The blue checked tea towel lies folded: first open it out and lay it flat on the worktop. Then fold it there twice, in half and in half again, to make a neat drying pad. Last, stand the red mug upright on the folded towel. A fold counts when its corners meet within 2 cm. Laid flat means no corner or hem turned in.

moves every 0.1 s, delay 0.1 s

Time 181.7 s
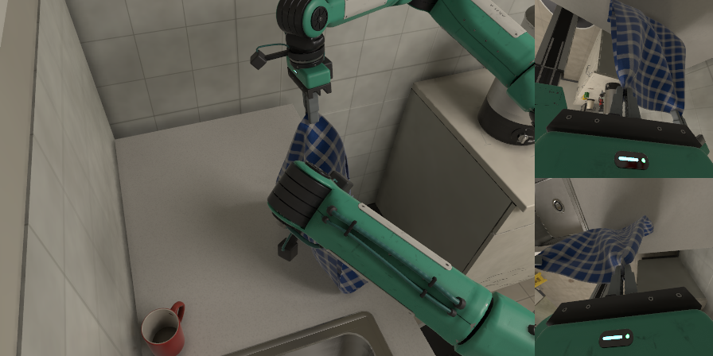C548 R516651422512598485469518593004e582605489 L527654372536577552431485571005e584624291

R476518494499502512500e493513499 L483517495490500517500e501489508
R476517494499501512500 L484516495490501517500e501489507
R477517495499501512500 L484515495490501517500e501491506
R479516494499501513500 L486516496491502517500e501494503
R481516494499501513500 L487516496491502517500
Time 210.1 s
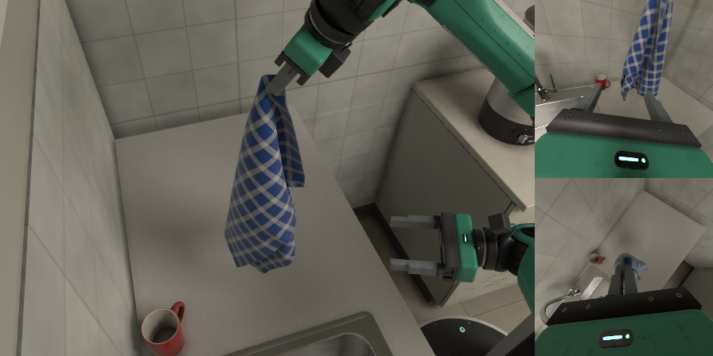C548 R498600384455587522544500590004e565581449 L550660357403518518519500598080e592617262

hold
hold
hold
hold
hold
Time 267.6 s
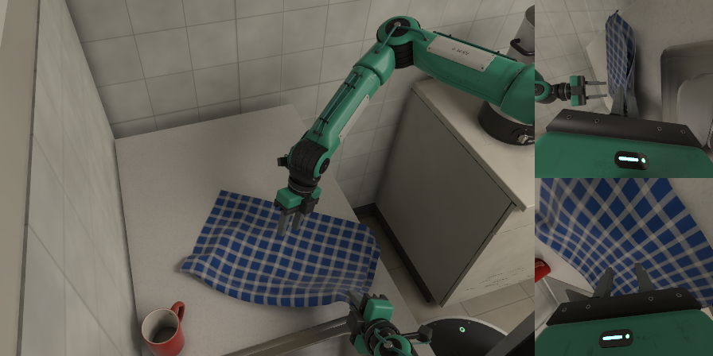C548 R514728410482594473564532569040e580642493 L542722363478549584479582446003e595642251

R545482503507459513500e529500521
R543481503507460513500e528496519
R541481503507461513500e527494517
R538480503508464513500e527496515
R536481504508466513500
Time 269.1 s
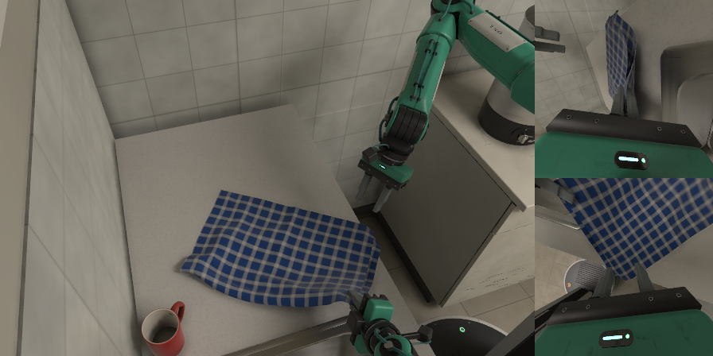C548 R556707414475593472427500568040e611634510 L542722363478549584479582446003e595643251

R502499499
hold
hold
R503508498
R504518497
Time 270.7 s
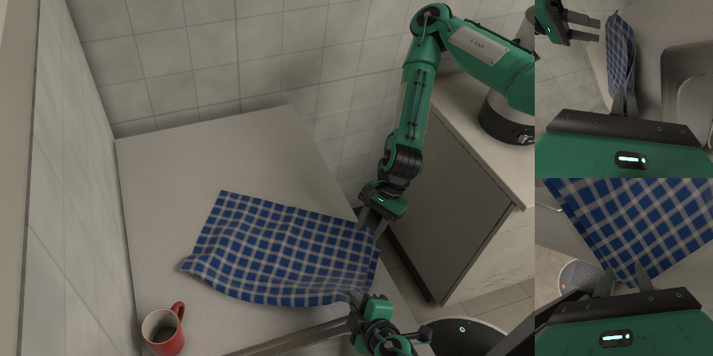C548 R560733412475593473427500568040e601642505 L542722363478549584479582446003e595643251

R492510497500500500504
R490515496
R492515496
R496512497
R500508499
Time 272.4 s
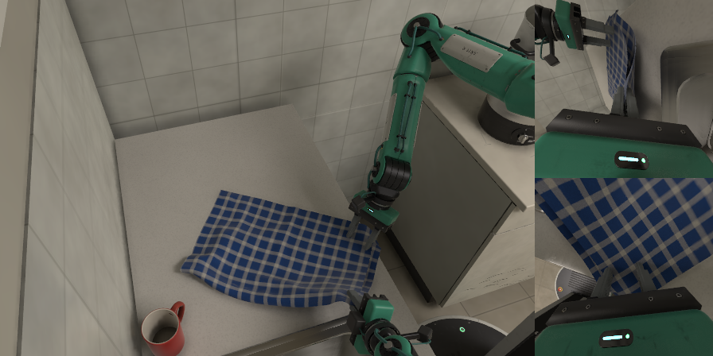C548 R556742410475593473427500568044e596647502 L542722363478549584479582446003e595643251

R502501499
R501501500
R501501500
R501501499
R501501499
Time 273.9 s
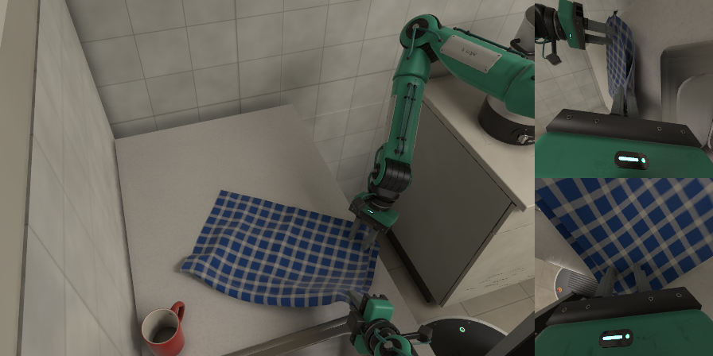C548 R556743410474593472427500568034e595648502 L542722363478549584479582446003e595643251

R504500497
R504500496500500500490
R504499496
R504499497501500500493
R504499497
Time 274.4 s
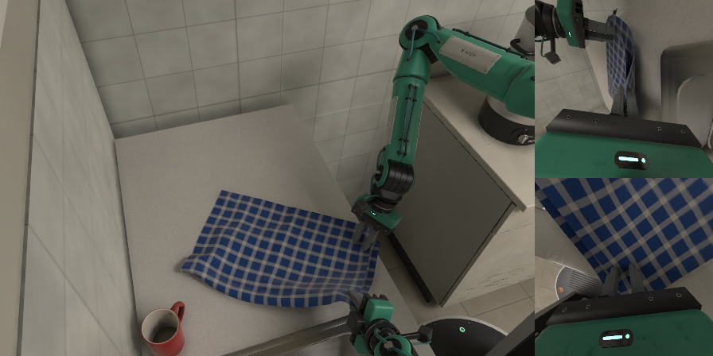C548 R557743409475593472427500568014e595648502 L542722363478549584479582446003e595643251

R504499497500500500500
R503499497
hold
R502500499
R502500499500500500503
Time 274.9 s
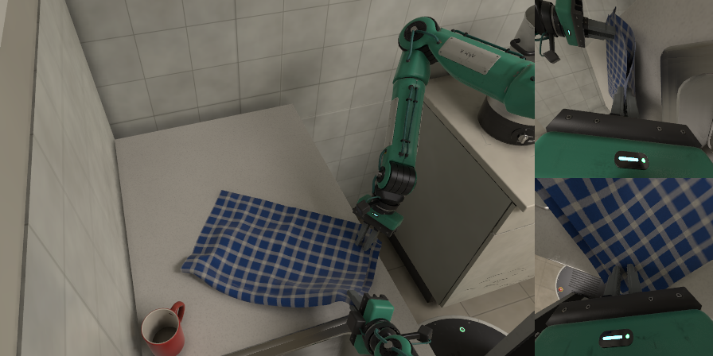C548 R558743408475593473427500568014e594649501 L542722363478549584479582446003e595643251

hold
hold
R501499499500500500497
R501498500
R501496500
R499495501500500501523
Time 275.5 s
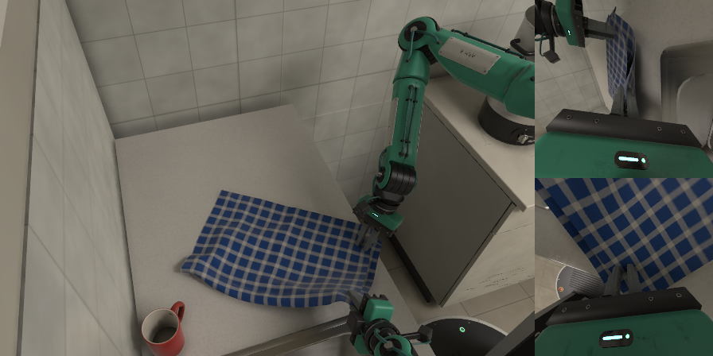C548 R558743408475593473427500568013e595649501 L542722363478549584479582446003e595643251

R495495505
R492497508500500500538
R491499509
R493501507
R497502504
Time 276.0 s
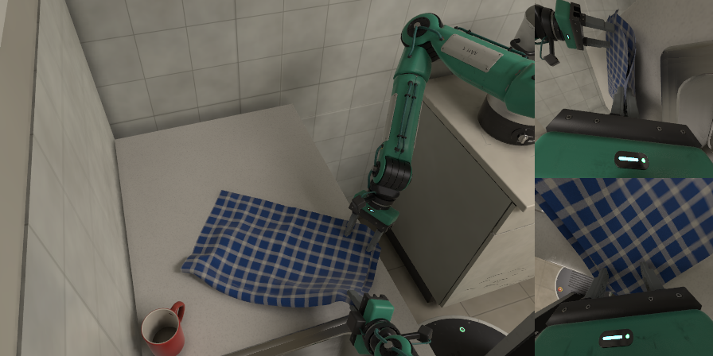C548 R555742411475593472427500568060e596647502 L542722363478549584479582446003e595643251

R500503500
R502503499
hold
hold
R502500499500500500490
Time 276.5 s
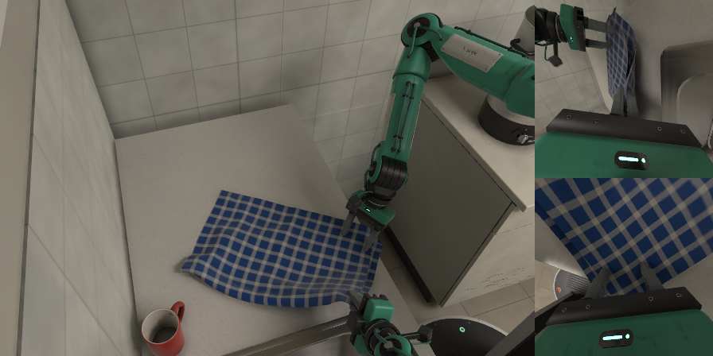C548 R554743412475593472427500568060e596647502 L542722363478549584479582446003e595643251

R503500498500500500490
R504500497500500500490
R504500496500500500494
R505500496500500500495
R505500496
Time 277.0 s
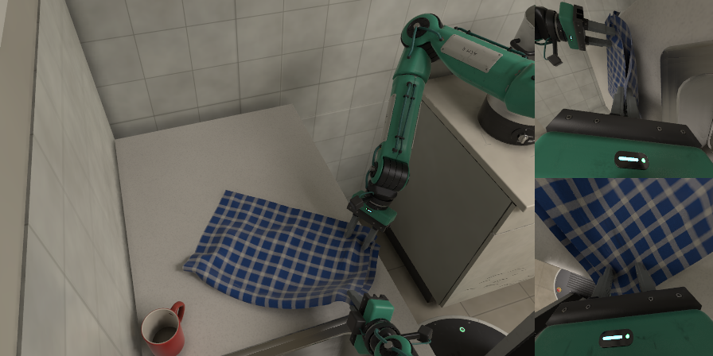C548 R555744411475593472427500568044e596647502 L542722363478549584479582446003e595643251

R505500496500500500490
R505500496
R504500497
hold
hold
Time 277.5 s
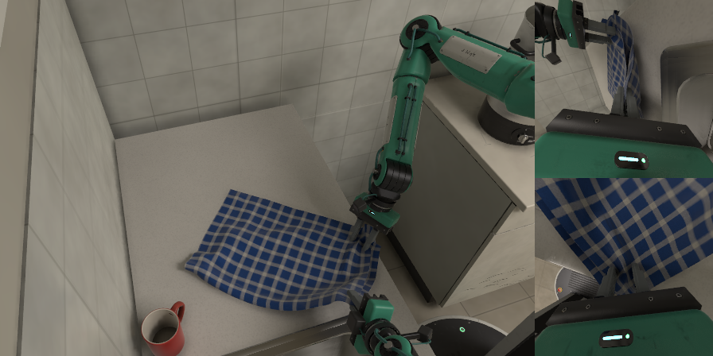C548 R556743409474593472427500568030e595648502 L542722363478549584479582446003e595643251

hold
R504500498501500500508
R505500497501500500516
R505500496500500500500
R505500496500500500507
R505500496
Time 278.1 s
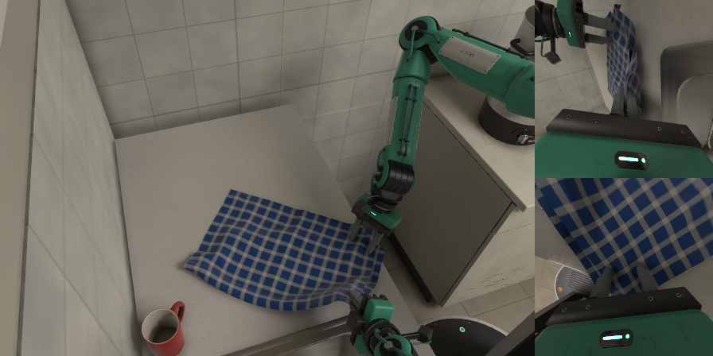C548 R558744408474593473427500568053e595649501 L542722363478549584479582446003e595643251

R505500496500500500508
R505500496
R505500496
hold
hold
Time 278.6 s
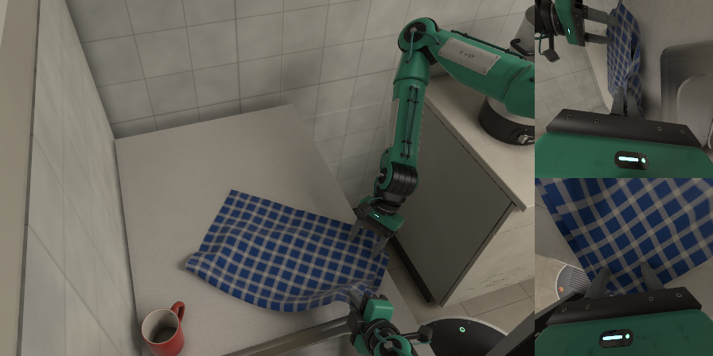C548 R559744407474593473427500568061e594649501 L542722363478549584479582446003e595643251

R502496499
R503491500
R505484505
R509480509
R508485507
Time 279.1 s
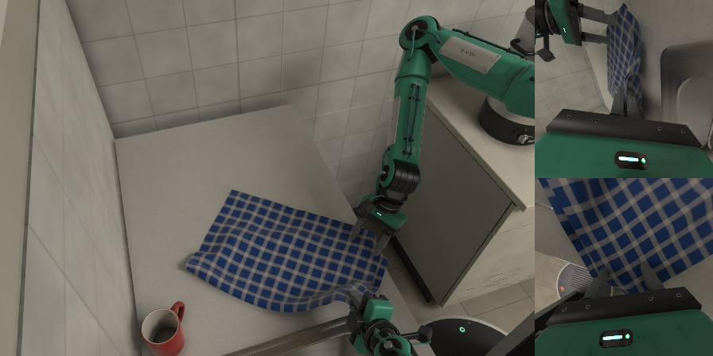C548 R560739408475593473427500568061e598646504 L542722363478549584479582446003e595643251

hold
hold
hold
hold
hold
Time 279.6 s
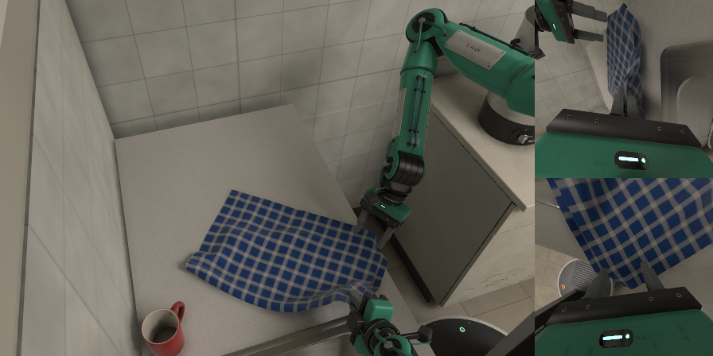C548 R562737410475593473427500568061e599645504 L542722363478549584479582446003e595643251

hold
hold
hold
R498499503500498500495 L500499497
R495499506500495501487 L499499495
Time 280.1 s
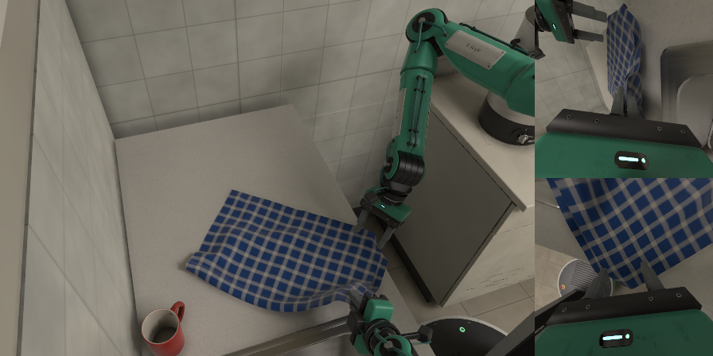C548 R561737410475593472426500567058e599645504 L542722362478549584479582446003e595642251

R491498509499492501500 L498499493
R489498511499490501491 L498499492
R487498512499489501500 L497499491
R487498512499488501492 L497499491
R487498512499489501500 L497499491
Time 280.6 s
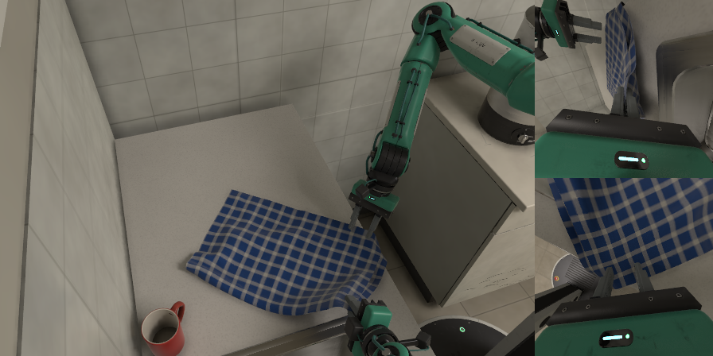C548 R555736416479592466415500553031e603641506 L540722359478549584479582446003e596642249

R487498512499489501492 L497499490
R487498512499489501500 L497499490
R488498512499489501495 L497499491
R490499510499491501500 L498499493
R493499507499493501500 L499499495
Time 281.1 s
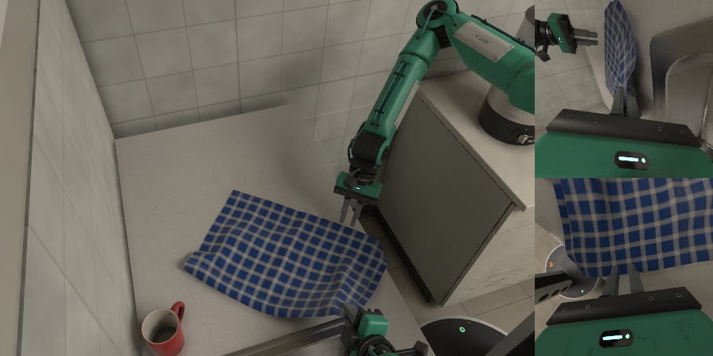C548 R549736421485591461407500537018e604639507 L538722355478549584479582446003e597641248

R497499504 L500498497
R500498501
hold
hold
R501499499
R501500499
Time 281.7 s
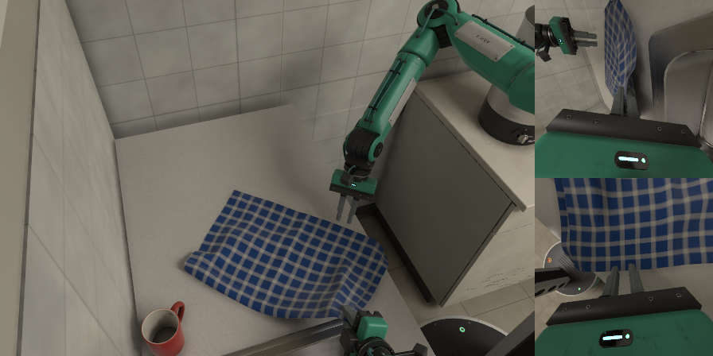C548 R547736423486590460406500533018e605639507 L538722354478549584479582446003e597641248

R499503498500501500500
R497506497500503500500
R494509496500506500500
R493511496500507500500
R494511497501506500500
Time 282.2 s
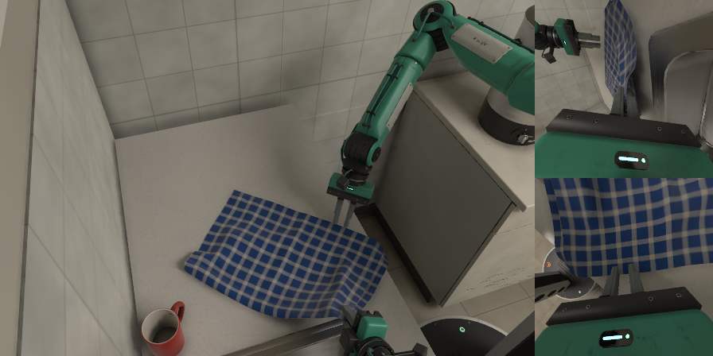C548 R544740422483590461408500540018e602642506 L538722354478549584479582446003e597641248

R496508497501505500500
R498503498
hold
hold
L501499499
R501500499
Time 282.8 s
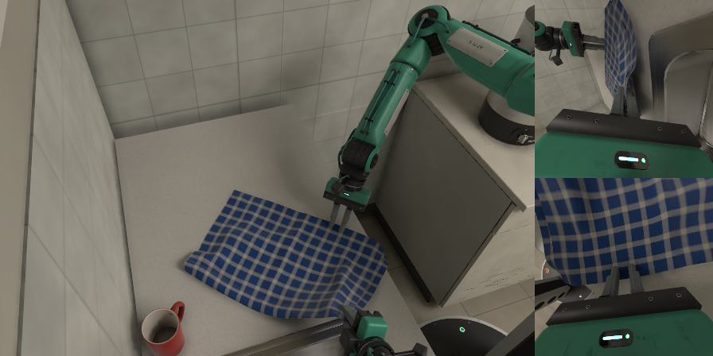C548 R543742421482591462410500544018e600643505 L538722354478549584479582446003e597641248

R502501500
R503502502
R502503502
R502503500
R504502499
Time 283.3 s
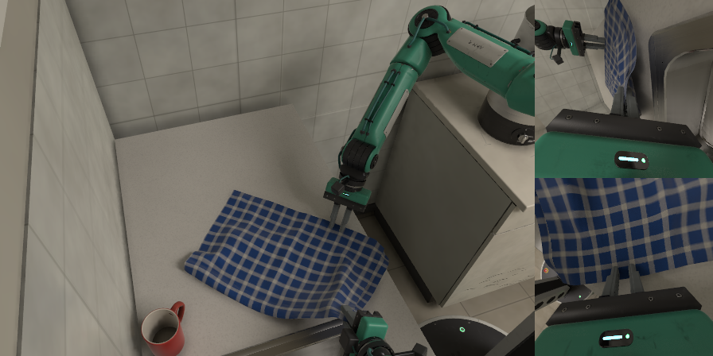C548 R543743422482591462410500544018e600643505 L538722354478549584479582446003e597641248

R505502498500500500500
R508502497
R510502496
R510502495
R510502495
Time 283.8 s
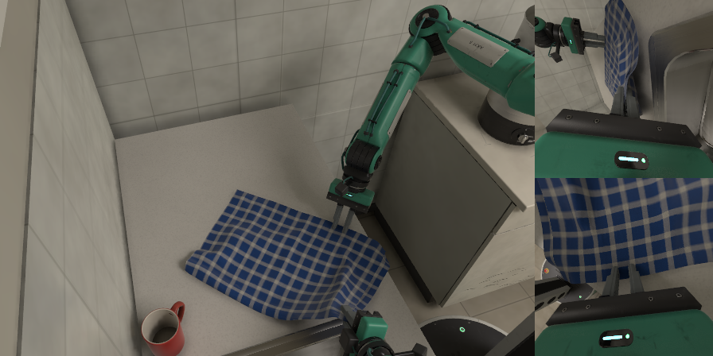C548 R545743421481591462410500544018e600643505 L538722354478549584479582446003e597641248

R509502496
R508502497
hold
hold
hold
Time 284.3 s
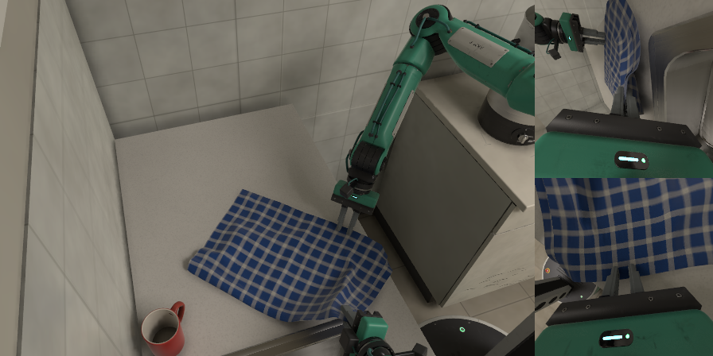C548 R548743420481591462410500544018e601643505 L538722354478549584479582446003e597641248

hold
R498502498500499500500 L500499499
R493502497500498500500 L497499498
R487502497500497500500 L495499497
R482502497500497500500 L493499497
R480502497501496500500 L492500497
R480501496501496500500e484505491 L492499497
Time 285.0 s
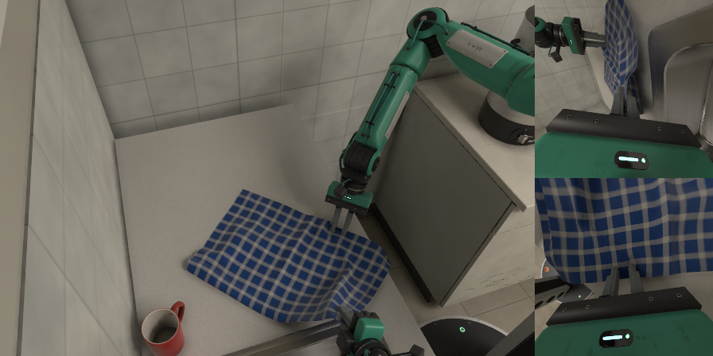C548 R542743419483590461408500540018e597645503 L535722353478549584479582446003e596641249

R481501496500496500500 L493499497
R481501496500496500500 L493499496
R484501497501496500500 L495499497
R488500498 L496499498
R495493498
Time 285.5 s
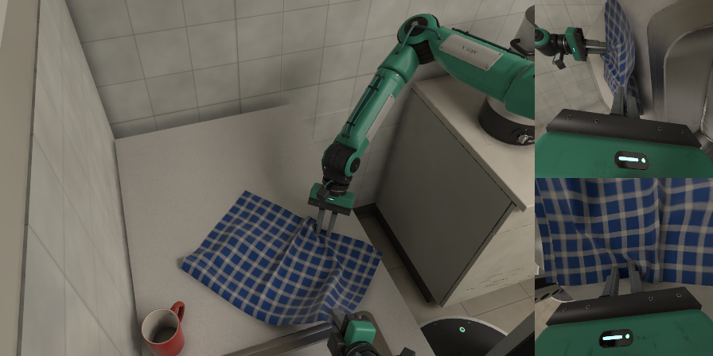C548 R533743417486591460406500534018e592647500 L532722351478549584479582446003e596641250

R503486498500499500513
R517485494500498501500
R531491491500496501525
R538497488500495500500
R538499488500495500507
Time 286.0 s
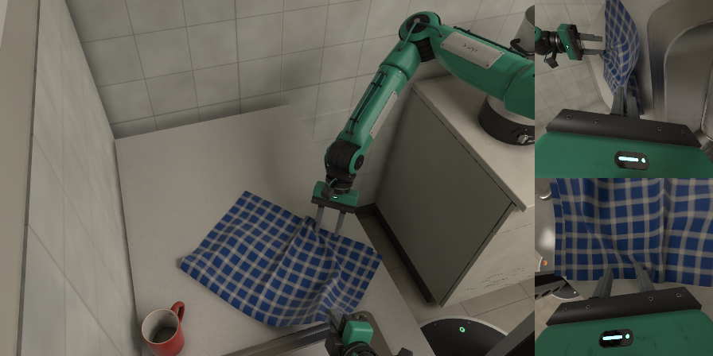C548 R539739414487591460404500529043e595645502 L531722351478549584479582446003e596641250

R532500490500496500500
R524500493
R514500496 L501499499
hold
R501499499500499500500
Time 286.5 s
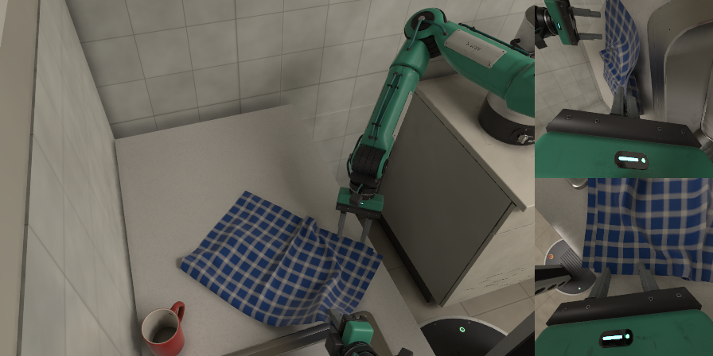C548 R551739411489591459403500525050e597644504 L531722351478549584479582446003e595641250

hold
R501499499
R502499499500501500500
R504501497500503500500
R506502494500507500500
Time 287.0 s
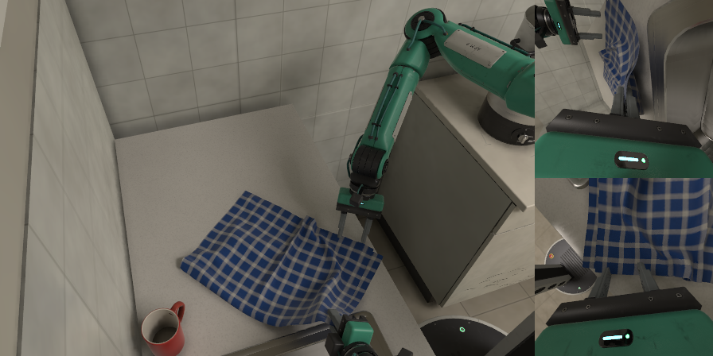C548 R551739411489591459403500525050e597644503 L531722351478549584479582446003e595641250

R508503491500511500500
R509504490500513500500
R509506491500512500500
R508505493500509500500
R505504496
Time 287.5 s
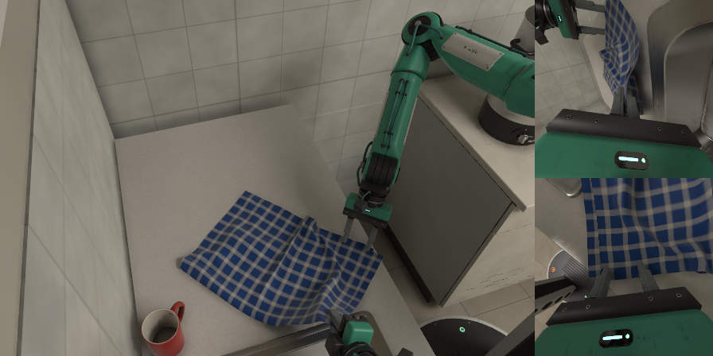C548 R555742407482591462410500543050e596647502 L531722351478549584479582446003e595641250

R502502498
hold
hold
R501500500500501500500
hold
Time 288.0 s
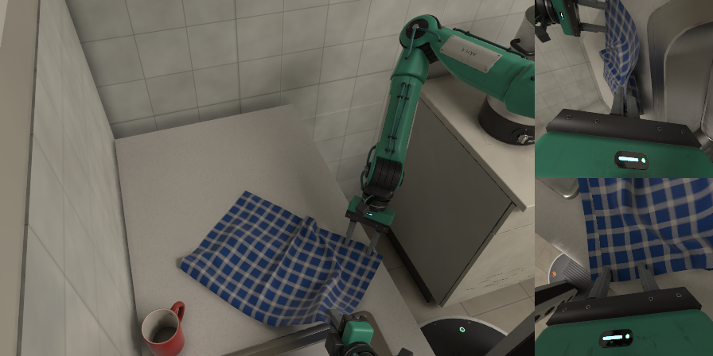C548 R555743406481591463411500546050e595648502 L531722351478549584479582446003e595641250

hold
R501499499500500500490
R501499499500500500490
hold
hold
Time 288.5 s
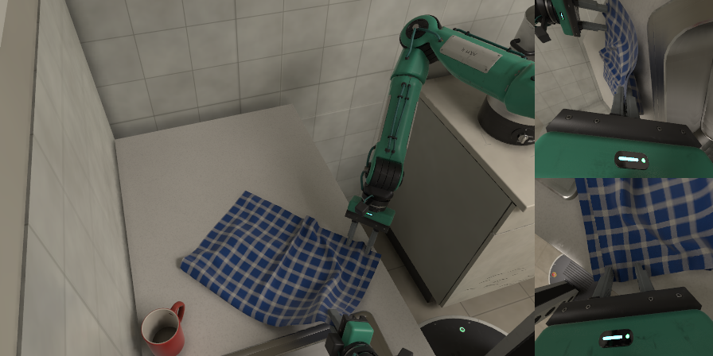C548 R555743406481591463411500546040e595648502 L531722351478549584479582446003e595641250

R502499499500500500490
R502499499500500500490
hold
R501499500500500500503
R501499500500500500490
R501499500500500501490
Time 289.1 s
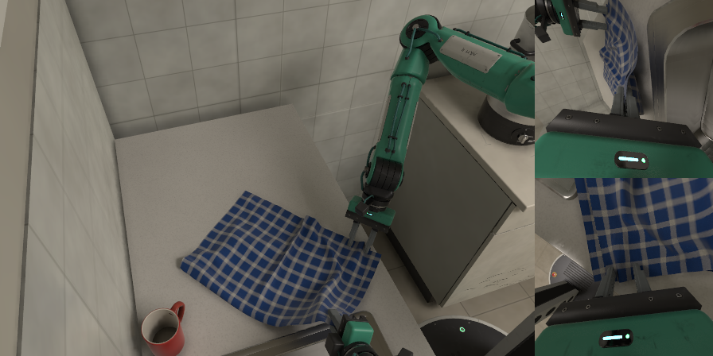C548 R555743406481591463411500546033e595648502 L531722351478549584479582446003e595641250

R501500499500500501497
hold
hold
hold
R502499500500500500490
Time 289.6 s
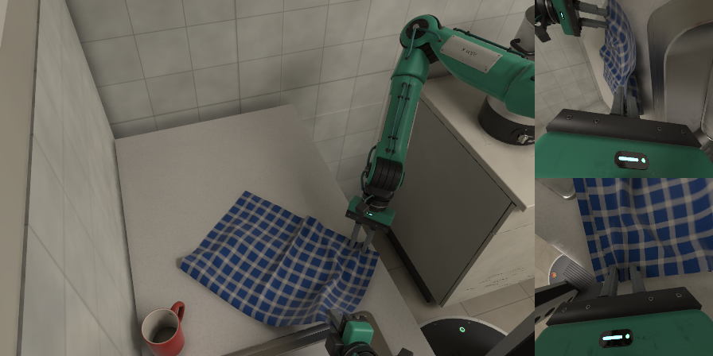C548 R555743406480591462411500546022e595648502 L531722351478549584479582446003e595641250

hold
hold
R501500499500500500494
R501500499500500500494
hold
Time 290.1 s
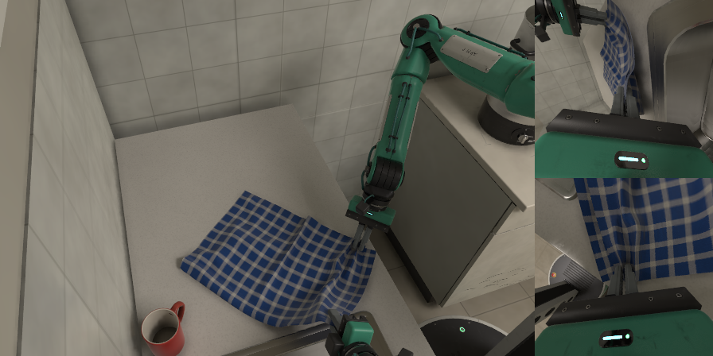C548 R555743406480590462411500546006e596648502 L531722351478549584479582446003e595641250

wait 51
R501492500
R501484501
R502474501
R502467501
R502464502
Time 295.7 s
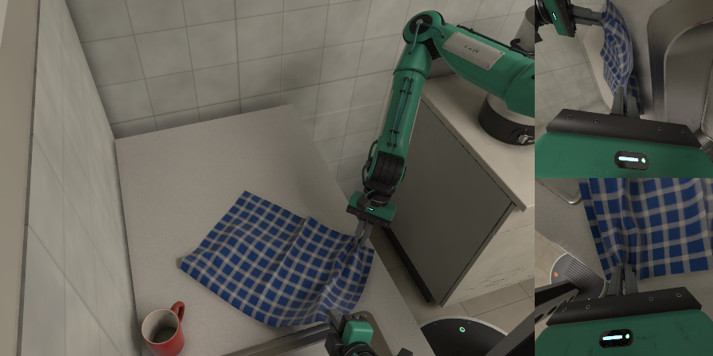C548 R555737407480590462411500546005e598645504 L531722351478549584479582446003e595641250

R502464502
R502464502
R502466502
R501471502
R501478501
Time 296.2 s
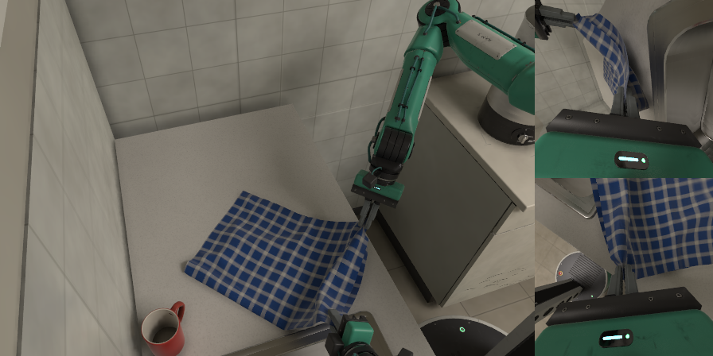C548 R556719408480590462411500546005e605638507 L531722351478549584479582446003e595641250

R502487500
hold
hold
hold
hold
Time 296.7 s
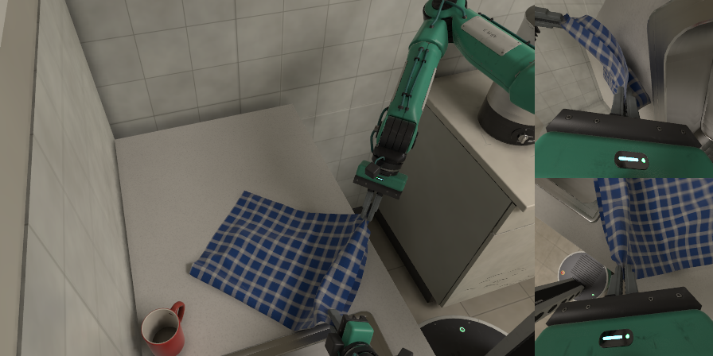C548 R556713409481590462411500546005e607636508 L531722351478549584479582446003e595641250

hold
hold
hold
R500505496499500496500 L500499499
R498511492496500492500 L498499498
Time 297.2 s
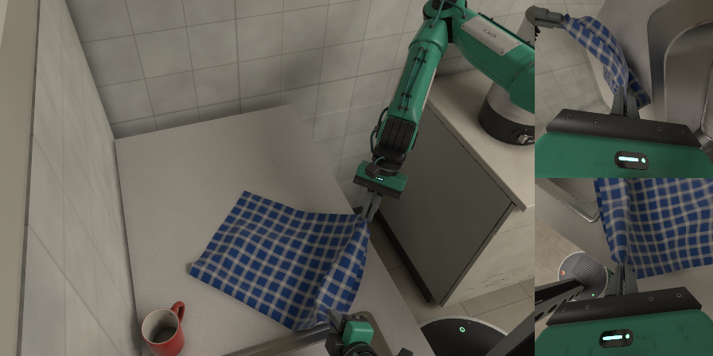C548 R556713409481591462411500546005e606637508 L531722351478549584479582446003e595641250

R497518488494500488500 L495500497
R496522486492500485500 L494499497
R496525485492499484500 L494499497
R496525485492500484500e474516485 L494499497
R496525488494500487500e477515486 L494499497
